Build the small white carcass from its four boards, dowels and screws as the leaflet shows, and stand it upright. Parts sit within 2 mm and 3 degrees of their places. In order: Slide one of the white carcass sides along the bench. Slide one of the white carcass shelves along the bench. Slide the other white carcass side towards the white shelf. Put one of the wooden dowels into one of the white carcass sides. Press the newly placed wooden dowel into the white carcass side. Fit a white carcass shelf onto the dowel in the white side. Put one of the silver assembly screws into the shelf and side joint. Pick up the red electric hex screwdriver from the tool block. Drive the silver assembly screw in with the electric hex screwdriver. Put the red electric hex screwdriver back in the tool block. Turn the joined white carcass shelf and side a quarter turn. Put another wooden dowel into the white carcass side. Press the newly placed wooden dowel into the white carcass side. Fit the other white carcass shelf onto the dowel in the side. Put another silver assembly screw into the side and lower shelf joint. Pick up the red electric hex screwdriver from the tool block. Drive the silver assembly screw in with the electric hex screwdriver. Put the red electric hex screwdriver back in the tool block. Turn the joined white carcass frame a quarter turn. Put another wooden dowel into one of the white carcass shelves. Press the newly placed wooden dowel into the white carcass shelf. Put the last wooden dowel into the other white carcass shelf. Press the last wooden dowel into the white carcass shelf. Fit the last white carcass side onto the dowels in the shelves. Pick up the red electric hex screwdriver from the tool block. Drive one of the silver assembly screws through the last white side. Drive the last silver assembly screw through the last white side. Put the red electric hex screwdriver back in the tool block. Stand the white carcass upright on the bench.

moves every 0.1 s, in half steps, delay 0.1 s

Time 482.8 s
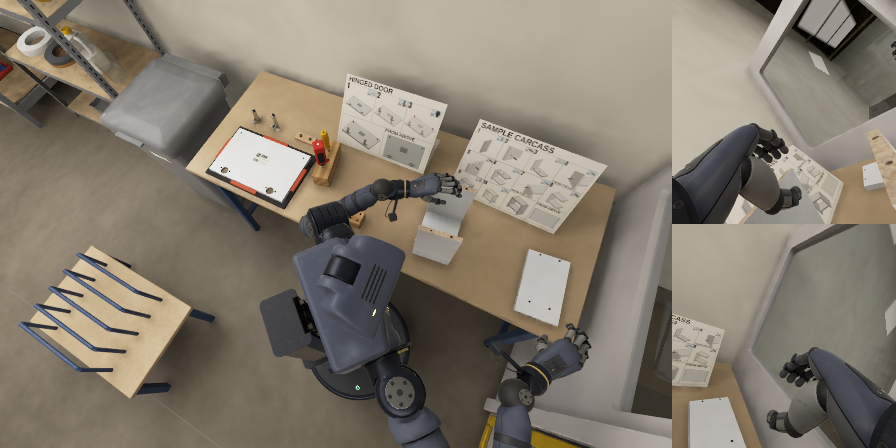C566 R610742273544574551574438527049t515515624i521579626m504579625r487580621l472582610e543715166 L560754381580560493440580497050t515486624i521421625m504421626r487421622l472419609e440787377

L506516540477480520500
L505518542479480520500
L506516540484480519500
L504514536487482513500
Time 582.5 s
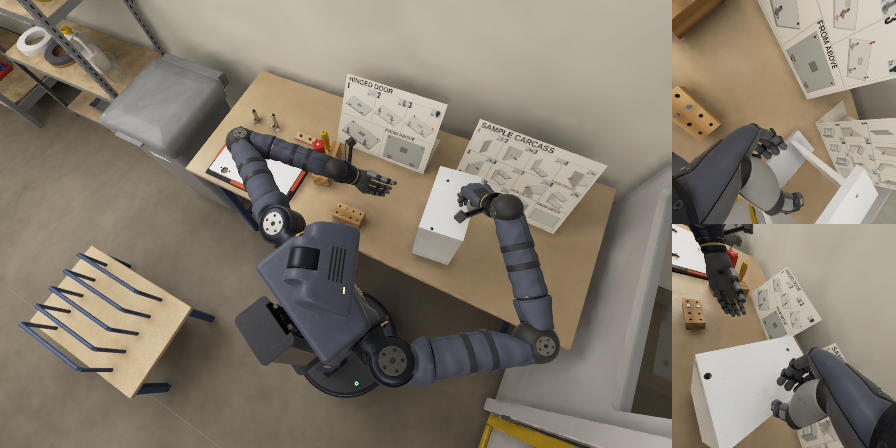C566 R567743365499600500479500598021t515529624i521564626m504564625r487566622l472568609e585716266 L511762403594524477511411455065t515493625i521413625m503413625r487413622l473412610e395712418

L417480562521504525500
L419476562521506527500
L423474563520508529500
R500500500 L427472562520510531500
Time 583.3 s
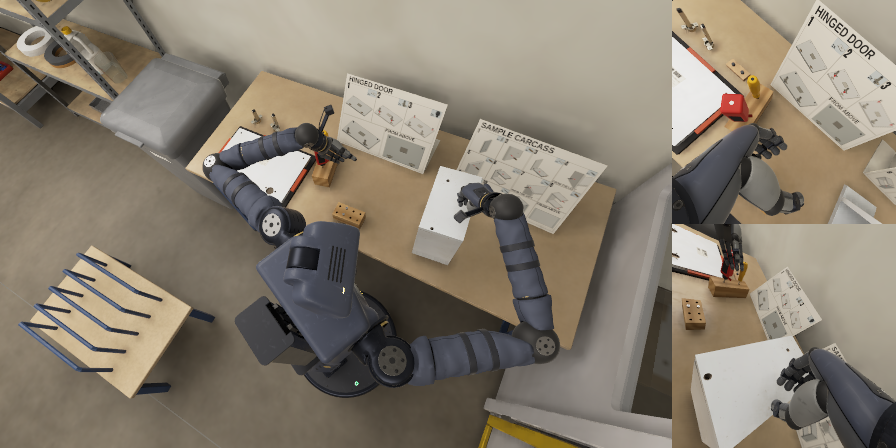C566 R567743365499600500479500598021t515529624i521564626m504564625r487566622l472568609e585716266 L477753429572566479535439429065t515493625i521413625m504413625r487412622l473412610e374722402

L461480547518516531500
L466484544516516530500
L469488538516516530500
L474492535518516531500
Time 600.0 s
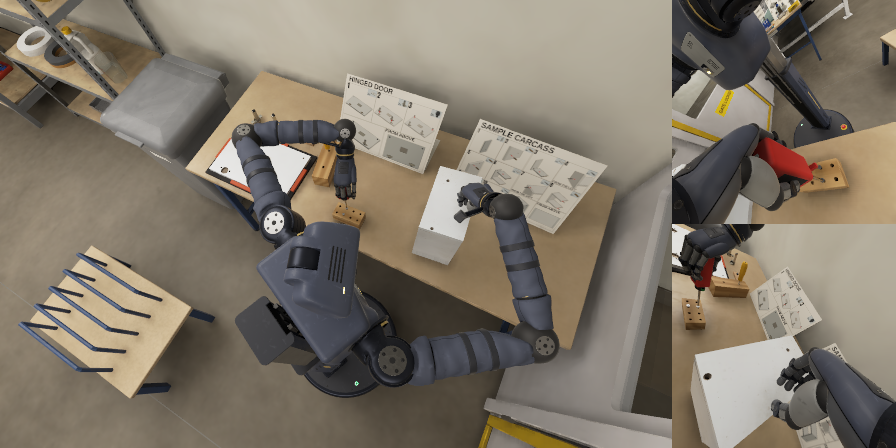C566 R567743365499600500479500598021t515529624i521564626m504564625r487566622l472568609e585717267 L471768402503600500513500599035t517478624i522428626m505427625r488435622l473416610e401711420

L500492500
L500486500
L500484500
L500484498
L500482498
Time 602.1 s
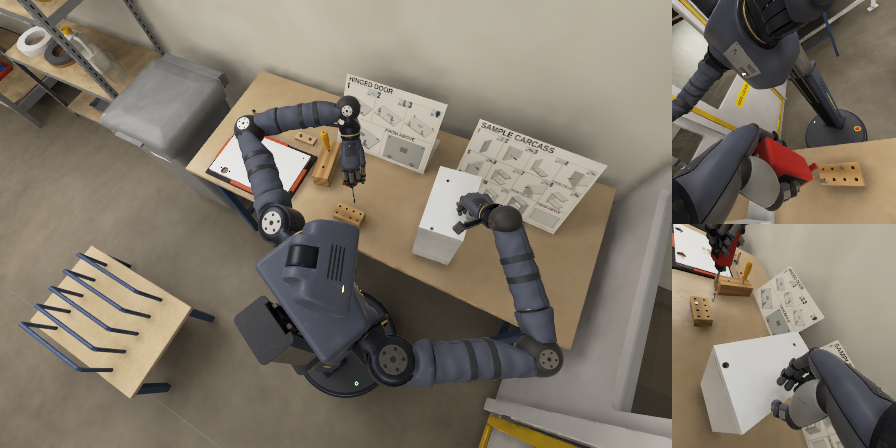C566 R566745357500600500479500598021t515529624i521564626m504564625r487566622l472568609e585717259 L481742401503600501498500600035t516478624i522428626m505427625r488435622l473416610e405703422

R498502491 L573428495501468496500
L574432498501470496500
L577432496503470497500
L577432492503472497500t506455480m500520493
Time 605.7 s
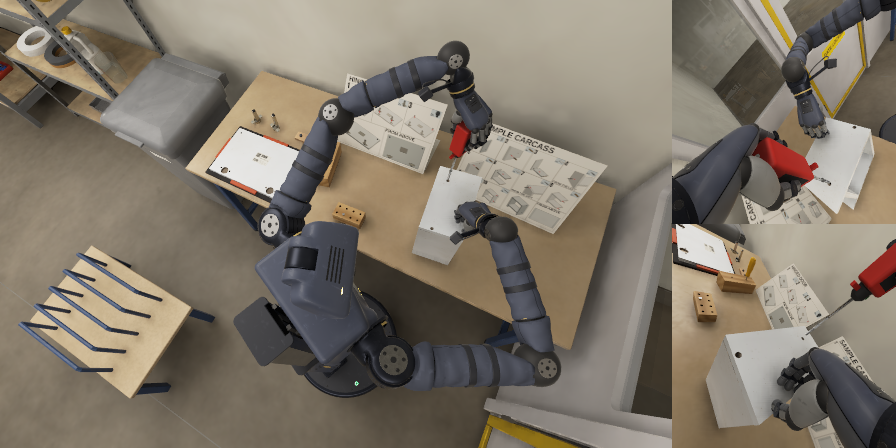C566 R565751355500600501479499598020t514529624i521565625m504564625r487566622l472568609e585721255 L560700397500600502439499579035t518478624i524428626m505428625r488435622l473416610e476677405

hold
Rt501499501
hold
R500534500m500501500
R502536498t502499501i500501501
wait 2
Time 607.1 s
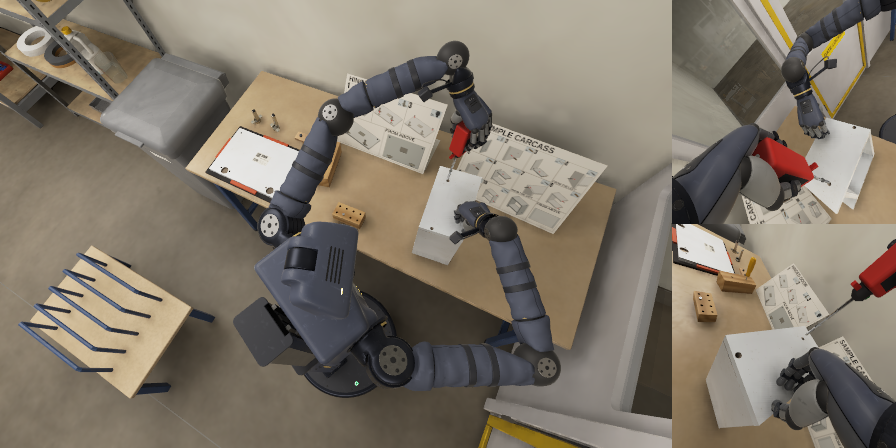C566 R565751355500600501479499598021t514529624i521564625m504565625r487566622l472568609e585721256 L560700397500600502439499579035t518478624i520428625m504428625r488435622l473416610e476677405

Ri499503500 Lt500454479i505530490m502516493r501507498
hold
Rt504497501i500502500 Lt498454479i499531488r500503499
L505506503r499495501
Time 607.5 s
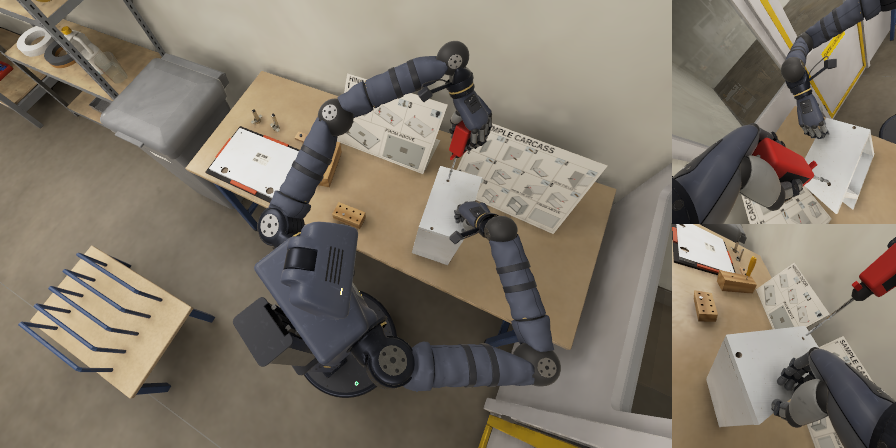C566 R565751355500600500479500598020t514530625i520566625m504565625r487566622l472568609e585721256 L560700397500600502439499579034t521478624i520428625m504429625r488440620l473416610e476677405

Ri501499500 L505508503
Rt504496501 L503510503502502500500
L504510501t499454479i505531489r501498501
Ri500499500 L504510501t498454479r501500500l500501500
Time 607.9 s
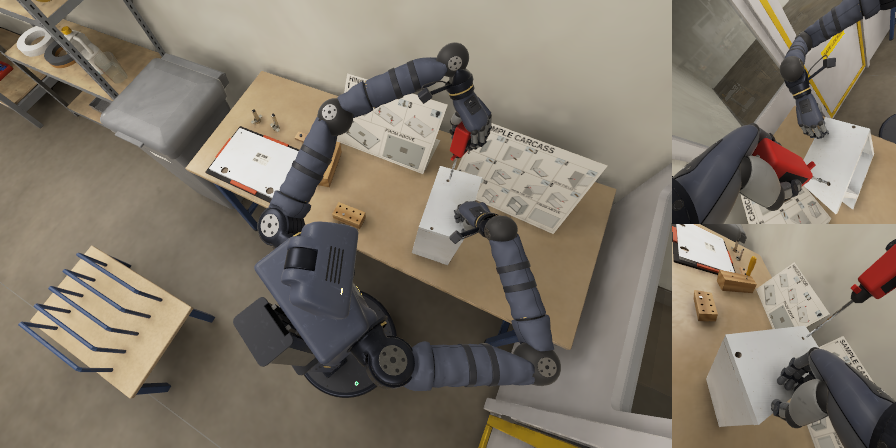C566 R565751355500600500479500598021t515530625i521566625m504565625r487566622l472568609e585721256 L560701397500600502440498580034t519478624i515428625m503429625r487439620l472416610e476677406

Ri500499500 L504510501
L503508503
Ri500499500 L505508503r500503499
L505508503
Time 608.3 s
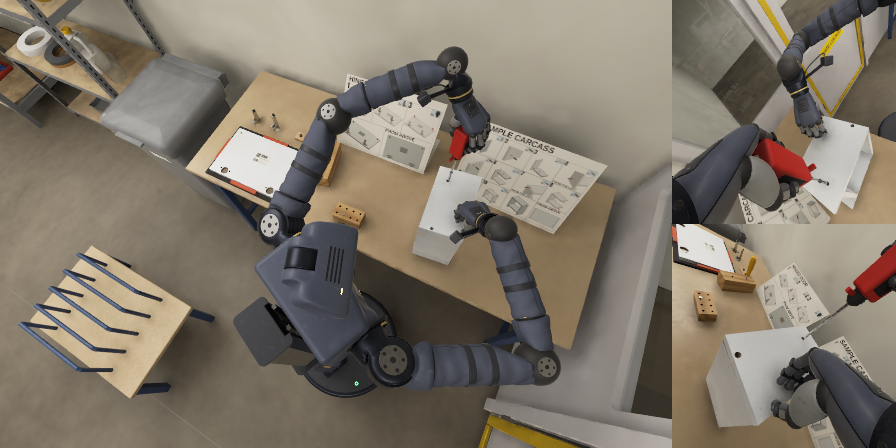C566 R565751355500600500479500598021t515529624i521565625m504565625r487566622l472568609e585721256 L560703396500600503440498580035t514478624i519428625m504428625r488437621l472417610e475678406

Ri500499500 L505508503
L505506505
L505506505
L505506503
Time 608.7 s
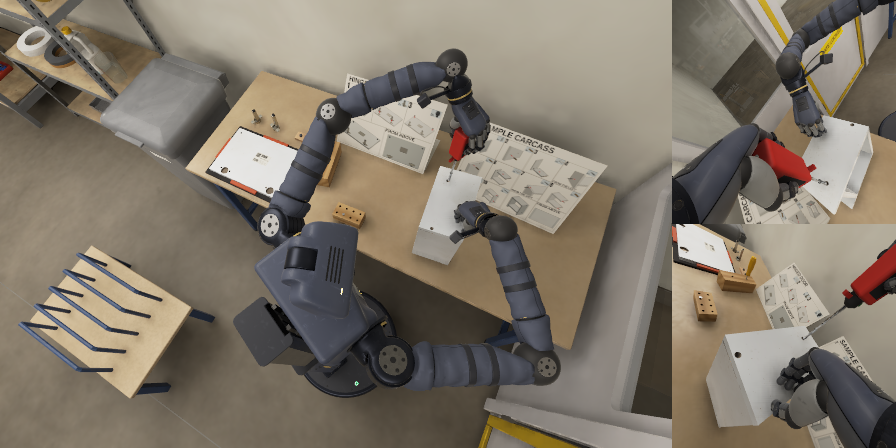C566 R565751355500600501479500598021t515529624i521565625m504565625r487566622l472568609e585721256 L560705397500600503440498580035t514478624i519428625m504428625r487438621l472417610e474678407

L503508503502500500500
L503508503t504454480m501519493r501501500
L505508503
L505508505
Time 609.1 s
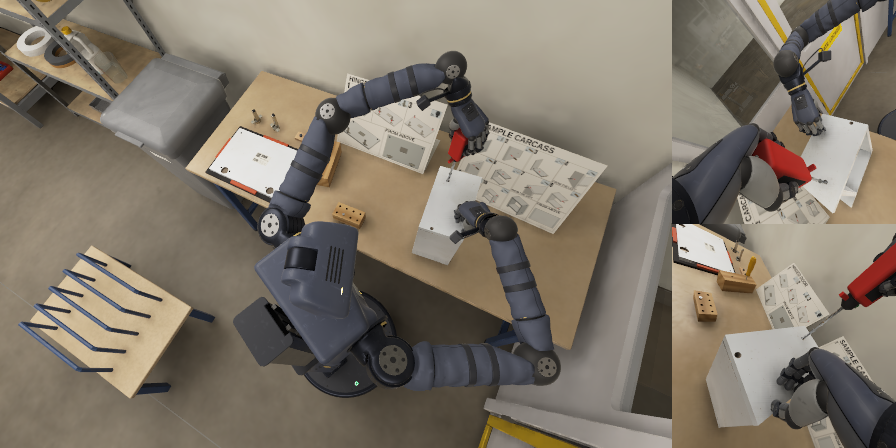C566 R565751355500600501479500598021t515529624i521565625m504565625r487566622l472568609e585721256 L560706397500600504440497580035t514478624i519428625m504428625r487438621l472417610e474678408

L505508505
Ri500498500 L505504503
hold
hold
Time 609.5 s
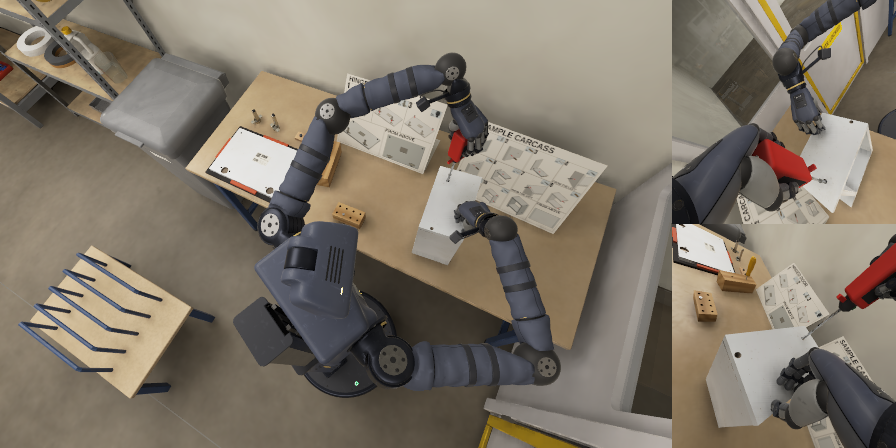C566 R565751355500600501479499598021t515529624i521565626m504565625r487566622l472568609e585721256 L560707397500600504440497580035t514478624i519428625m504428625r488437621l472417610e474679408

hold
hold
L507502504t505454479
Rt504498500 L509504506
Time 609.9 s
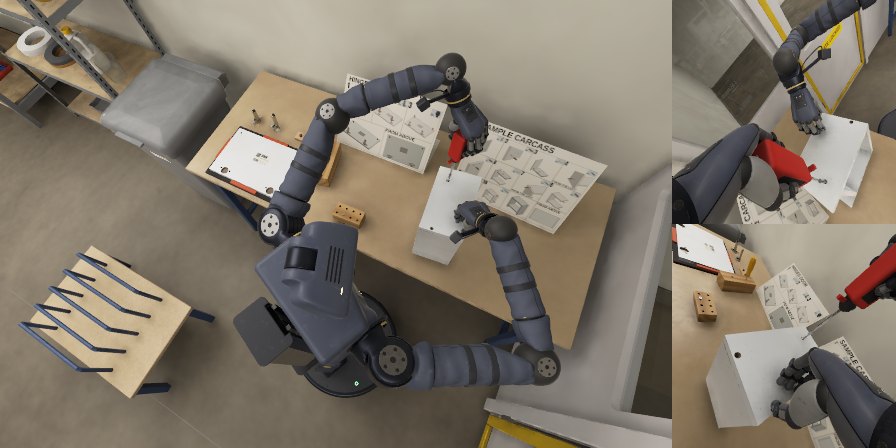C566 R565751355500600501479499598021t515528625i521564626m504565625r487566622l472568609e585721256 L560707397500600504440497580035t514478624i519428625m504428625r488437621l472417610e474679408

hold
Ri499499499
L505500503
Rt501503500i500498500m500499500
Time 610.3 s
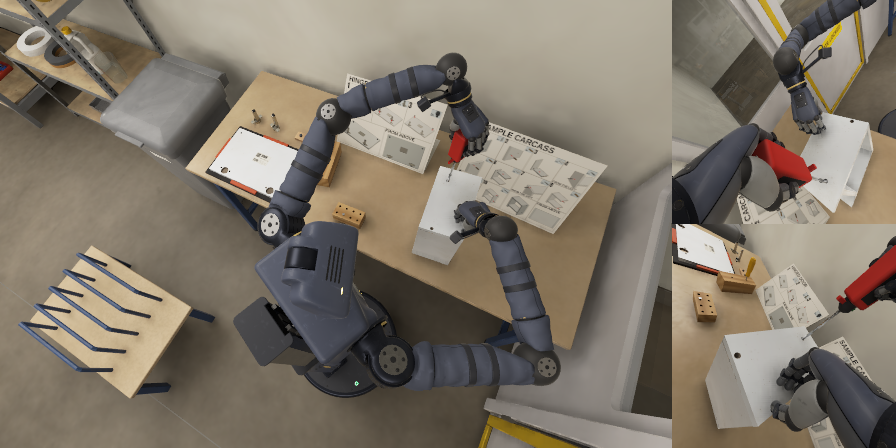C566 R565751356500600501479499598022t515527624i521564625m504565625r487566622l472568609e585721256 L560708397500600504440497580035t514478624i519428625m504428625r488437621l472417610e474679408

Rt501511498i500494499m500497499 L503502503
Rt502521494i500489497m500494498 L500506502
Rt503525492i500487496m500494498 L498508502
Rt503520494i500493498
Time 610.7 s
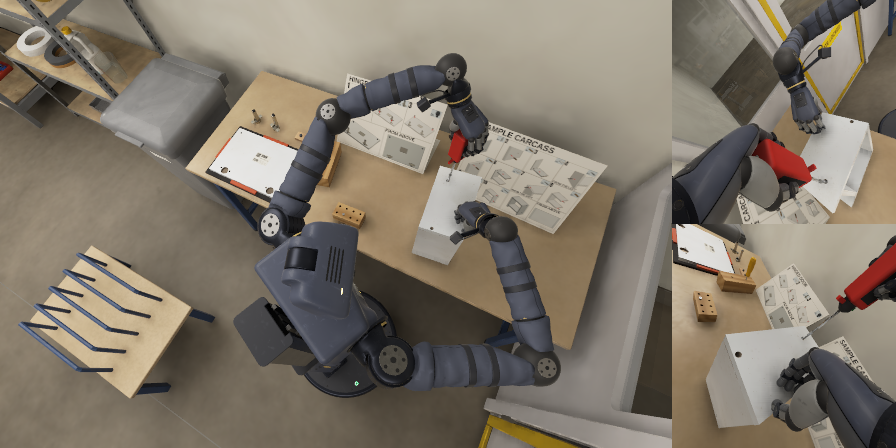C566 R565752355500600501479499598015t515531623i521559624m504562624r487566622l472568609e585721255 L560708397500600504440497580035t514478624i519428625m504428625r488437621l472417610e474679408

Rt501505499i500502501m500501501 L505506507
Rt500498501i500505502m500504502 L505508503
Rt500495503i500507503m500505503 L506508499t506454479m500518493r500501500
Rt500493503i500508503 L508510502
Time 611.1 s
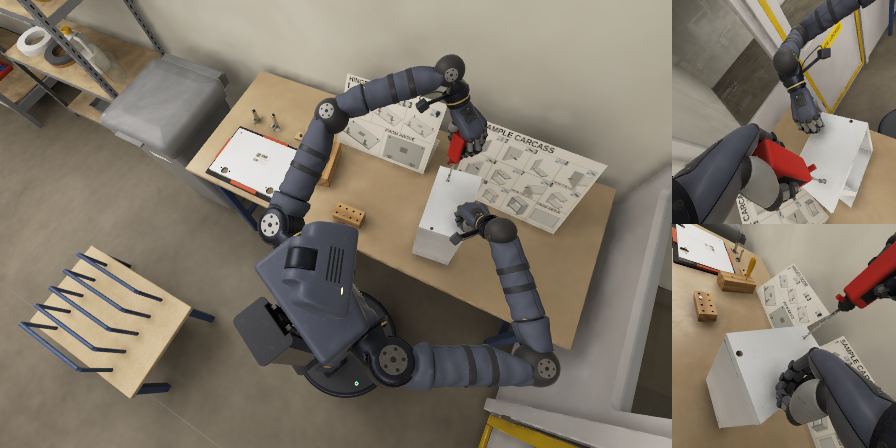C566 R565753355500600501479498598000t516544619i521553621m504557622r487566622l472568609e585722255 L560709397501600504440498580035t514478624i519428625m504428625r488437621l472417610e473680409

Rt500491504i500509504m500506503
Rt500490504 L507510506r500499500
Rt500489504i500509504
Rt500489504 L505510503t501454479m501517494r499497501
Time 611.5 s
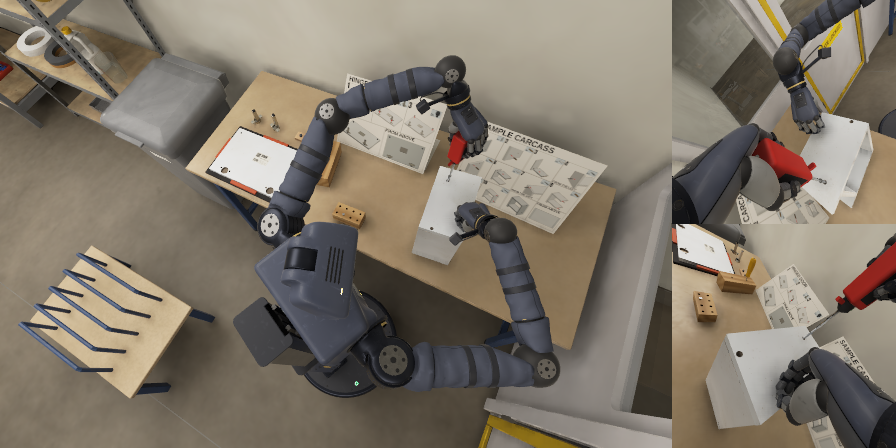C566 R565752355500600502479498598000t515543620i520554622m504559622r487566622l472568609e585722255 L560709396501600504440497580035t518478624i518428625m503429625r488439621l472417610e473680409

Rt500488504 L505510503
Ri501510503
Rm500505502
L505510505
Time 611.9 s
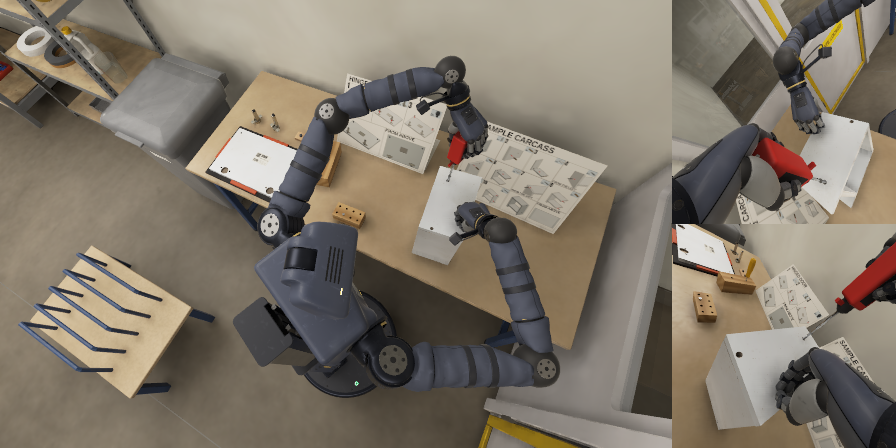C566 R565752355500600502479498598000t515542620i520554622m504560623r487566622l472568609e585722255 L560709396501600504439497579035t518478624i518428625m503429625r487438621l472417610e473680409

Lt499454479i502532488r500496501
L505510503
Rt500488504
Lt497454479m502516494r500499500
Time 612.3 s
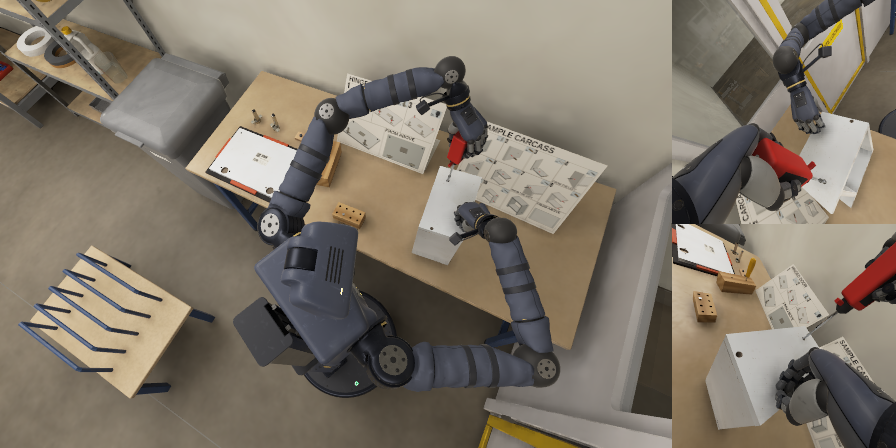C566 R565752355500600502479498598001t515542620i521555622m504561623r487566622l472568609e585722255 L560709396501600504439497579034t518478624i516428625m503429625r487438621l472417610e473680409

L505510503
hold
hold
hold
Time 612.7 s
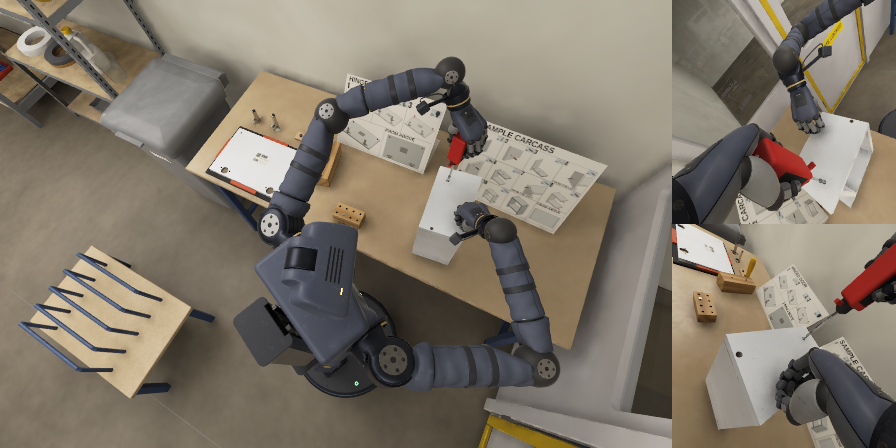C566 R565752355500600502479498598001t515542620i521555622m504561623r487566622l472568609e585722255 L560710396500600504439497579034t518478624i516428625m503429625r487438621l472417610e473680409

Lt496454479
hold
hold
hold
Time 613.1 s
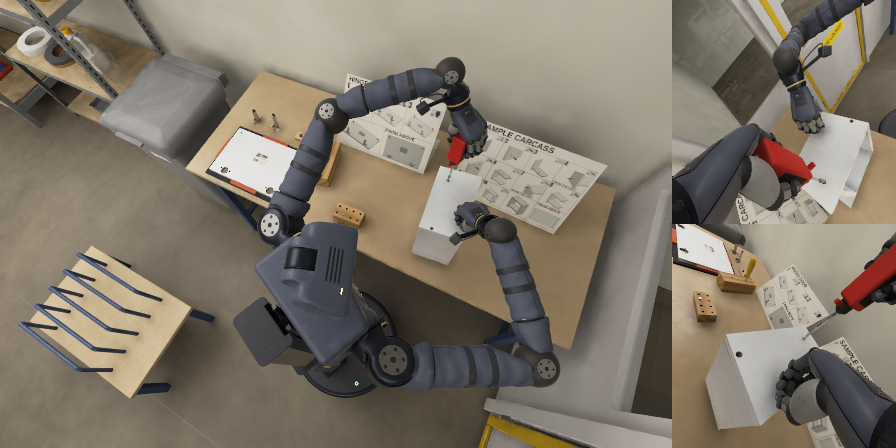C566 R565752355500600502479498598001t515542620i521555622m504561623r487566622l472568609e585722255 L560710396500600504439497579035t517478624i516428625m503429625r487438621l472417610e473680409

L507512506t496454479r501500500
L507516506
L505520503
L505522503
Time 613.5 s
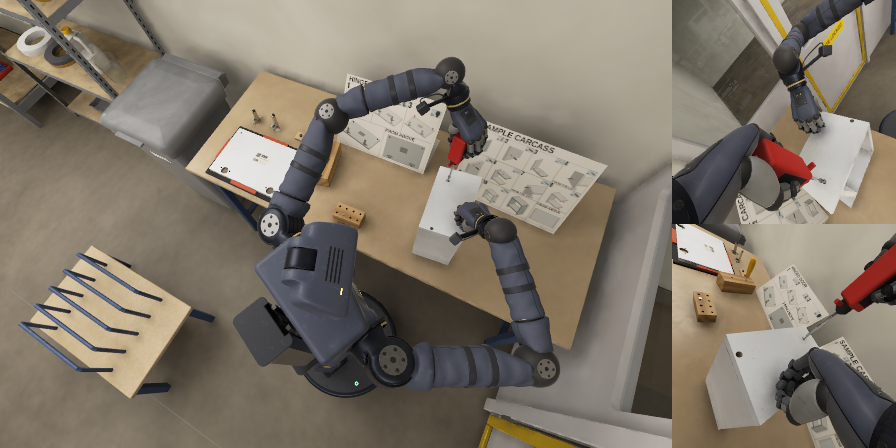C566 R565752355500600502479498598001t515542620i521555622m504561623r487566622l472568609e585722255 L560710396501600504439497579035t516478624i516428625m503429625r487438621l472417610e473680409

L505524505
hold
L507524508
hold
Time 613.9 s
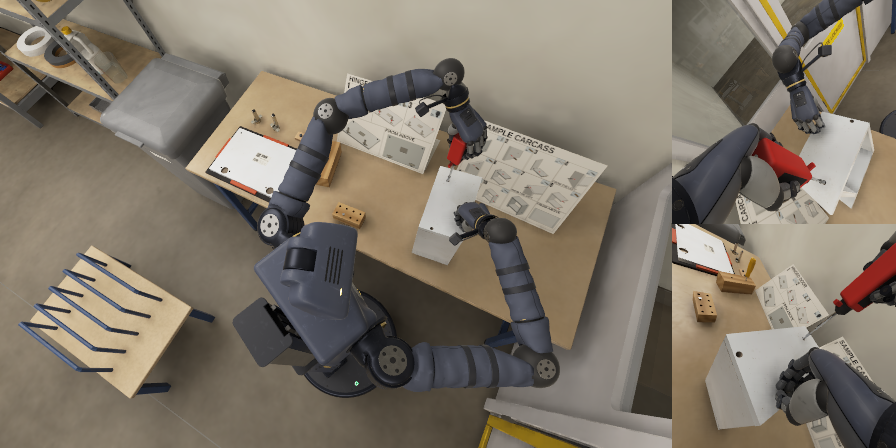C566 R565752355500600502479498598001t515542620i521556622m504561623r487566622l472568609e585722255 L560710396501600504439498579035t516478624i516428625m503429625r487438621l472417610e472680409

hold
L507524508t495454479
hold
hold
